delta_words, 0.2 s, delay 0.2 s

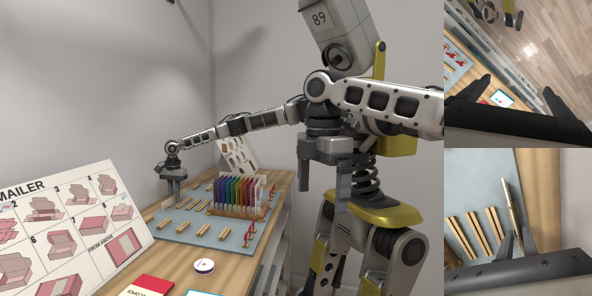R -213 397 1105, 0 100 0, -94 0 35, 20. L 191 189 509, 0 100 0, 27 0 -96, 110. Base. Camera 441, 0 17 98, 100 2 0

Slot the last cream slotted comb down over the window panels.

R right 1 up 3 close 10 B500500500
